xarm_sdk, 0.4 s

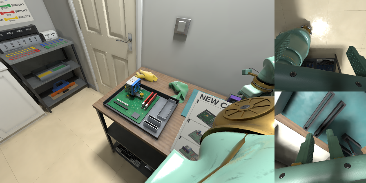R 68 -636 156, 1 0 -100, -43 -90 -1, 26. L 221 519 218, 1 0 -100, 100 0 1, 110. Base. Head -41 43. Camera 126 -55 566, 55 -48 -68, -66 -75 0
right.set_servo_cartesian([68.2, -636.4, 155.6, -179.6, -0.2, -25.7])
right.set_gripper_position(197)
left.set_servo_cartesian([221.4, 519.3, 218.1, 179.7, -0.1, 90.2])
left.set_gripper_position(850)
base.move(0.0, 0.0, 0.0)
head.move(-41.2, 42.9)

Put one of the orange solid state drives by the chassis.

right.set_servo_cartesian([-0.8, -634.9, 151.7, -179.9, -0.2, -8.3])
left.set_servo_cartesian([221.3, 519.5, 218.0, 179.7, -0.1, 90.2])
